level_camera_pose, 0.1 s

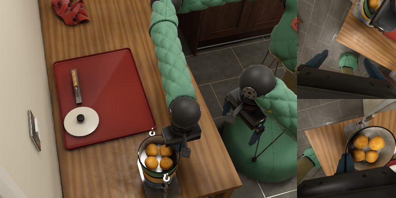R 98 982 521, -1 100 0, -96 -1 -28, 3. L 269 865 532, 0 100 0, -52 0 86, 110. Camera 1153, 0 81 59, 100 0 0
R524746380499600500404499472003 L567716383500600500448500586110

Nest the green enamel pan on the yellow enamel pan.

R524746380498600500404499472000
